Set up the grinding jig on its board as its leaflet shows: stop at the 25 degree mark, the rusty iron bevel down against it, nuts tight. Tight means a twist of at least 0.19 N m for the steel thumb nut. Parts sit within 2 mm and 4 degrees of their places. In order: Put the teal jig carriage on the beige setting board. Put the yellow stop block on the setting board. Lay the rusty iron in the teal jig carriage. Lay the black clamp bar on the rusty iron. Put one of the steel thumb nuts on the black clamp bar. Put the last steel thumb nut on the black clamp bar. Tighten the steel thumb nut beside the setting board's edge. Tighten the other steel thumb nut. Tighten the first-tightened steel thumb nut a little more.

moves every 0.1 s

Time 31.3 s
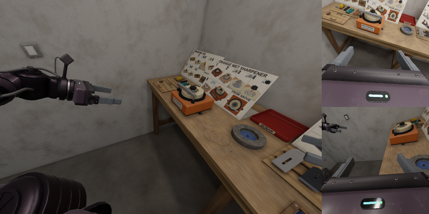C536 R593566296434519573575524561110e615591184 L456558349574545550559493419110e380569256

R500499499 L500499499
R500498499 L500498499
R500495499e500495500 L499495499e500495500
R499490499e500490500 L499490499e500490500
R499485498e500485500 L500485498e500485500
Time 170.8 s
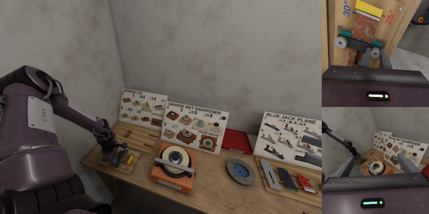C536 R593566296434519573575524561110e615591184 L430674348499600500482500402023e413536321

L501499499500551499500
L501499499500551499500
L499499500500547500500
L499499500500529500500
L499499500501510500500
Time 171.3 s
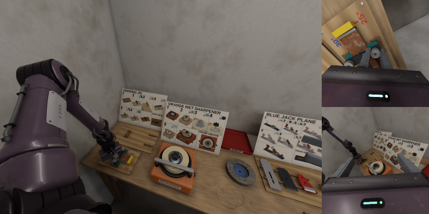C536 R593566296434519573575524561110e614591184 L430674348500600500421500439023e424532325

hold
L500499500500501500500
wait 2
L500499500500501500514
L500499500500501500508
hold
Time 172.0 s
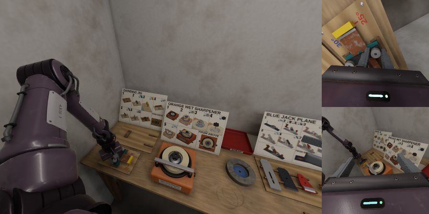C536 R593566296434519573575524561110e615591184 L430674349500600500420500440035e424532326

hold
L499499498
hold
hold
L500499499500500500504
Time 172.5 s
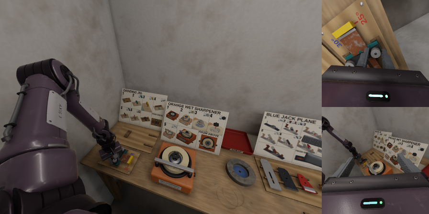C536 R593566296434519573575524561110e615591184 L430674348500600500420500440031e424532325

hold
hold
L499500499500496500500
L499500499501476500500
L500499499501460500500e484505494
L499499498500471500500
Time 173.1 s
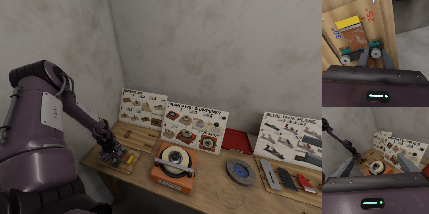C536 R593566296434519573575524561110e614591183 L430674348500600500443500418031e420533324

L499499499500490500500
hold
L501499499500500500500
hold
L499500499500500500469
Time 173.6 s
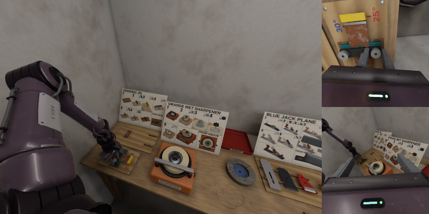C536 R593566296434519573575524561110e614591183 L430674348500600500451500413031e419533323

L499500499
hold
hold
hold
hold
L500499499500503500500
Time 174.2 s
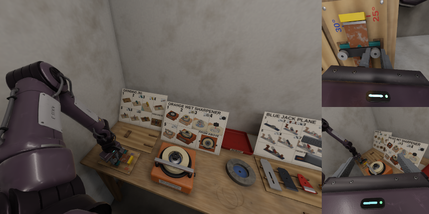C536 R593566296434519573575524561110e615591184 L430674348500600500451500413024e419533324

L500499499500518500500
L500499500500531500500
L500499500500523500500
hold
hold
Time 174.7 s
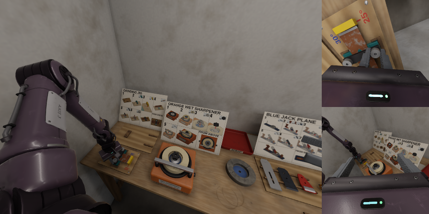C536 R593566296434519573575524561110e614591184 L430674348500600500427499432023e424532325

hold
L500499499501500500521
hold
hold
L500499499500500499500
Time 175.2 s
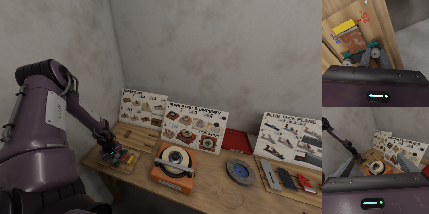C536 R593566296434519573575524561110e615591183 L430674348500600500426500432023e424532325

hold
L499499499
hold
hold
L500495499
L500489499
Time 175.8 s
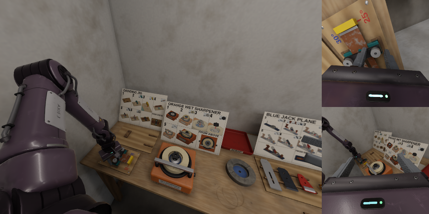C536 R593566296434519573575524561110e615591183 L430673348500600500426500432044e423531325

L499480497
L498471495
L498464494
L497460490
L497461489
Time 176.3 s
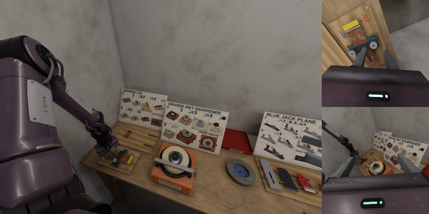C536 R593566296434519573575524562110e614591183 L429657346500600500426501432044e424517316

L497466490e492476474
L497474492e485485476
L497482493e489491483
L498489496e495495491
Le498499498
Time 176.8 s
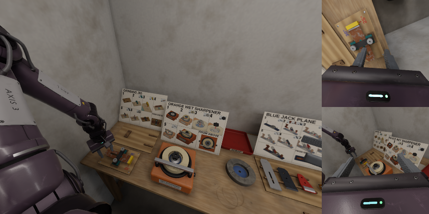C536 R593566296434519573575524562110e615591184 L428644343500600500427501432044e419508306

hold
hold
hold
hold
hold
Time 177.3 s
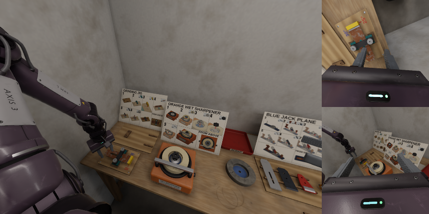C536 R593566296434519573575524561110e614591184 L428644342500600500427500432044e419508305

hold
hold
hold
hold
hold
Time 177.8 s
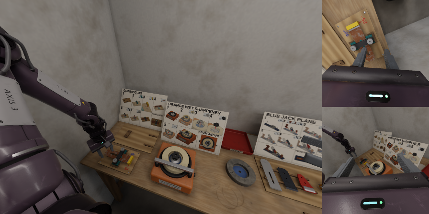C536 R593566296434519573575524561110e614591184 L428644342500600500427500432044e419508305

hold
hold
hold
hold
hold
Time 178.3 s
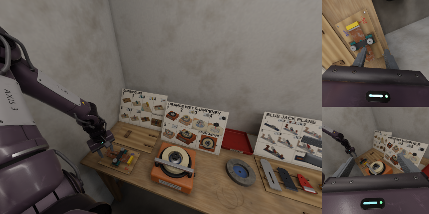C536 R593566296434519573575524561110e614591184 L428644342500600500427500432044e419508305

done
